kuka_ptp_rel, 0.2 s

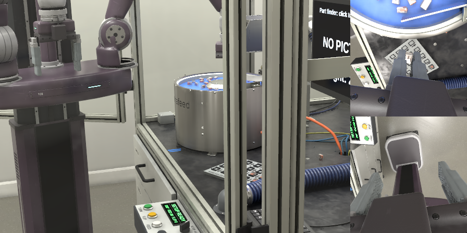R joints -19 1 4 121 0 54 19, 337 -93 402, 0 0 -100, 0 -100 0, 94. L joints 66 18 23 102 -1 37 80, 208 527 271, -1 0 -100, 57 82 -1, 12. Torso joints 779. Base. Camera 1789 -535 673, -85 46 -27, 48 88 -4

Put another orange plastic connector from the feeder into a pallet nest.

L: PTP_REL {A1 -6.96, A2 0.93, A3 0.35, A4 -0.68, A5 -0.22, A6 -0.79, A7 0.73}
L: GRIP(8.9)
